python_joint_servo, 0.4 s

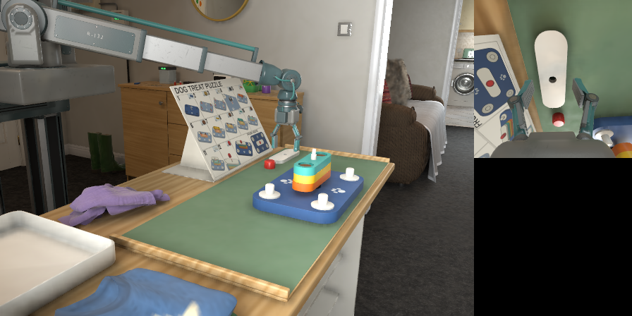R joints -37 78 165 165 0 -78 -48, 666 466 46, 0 0 -100, 100 -9 0, 70. Torso joints 712. Camera 1121 -847 389, -42 87 -27, 90 44 1
arm.servo_j([-0.648, 1.356, 0.165, 0.165, -0.004, -1.354, -0.834])
arm.gripper.move(0.070)
torso.move(0.712)

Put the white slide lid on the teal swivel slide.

arm.servo_j([-0.648, 1.330, 0.167, 0.167, -0.003, -1.327, -0.834])
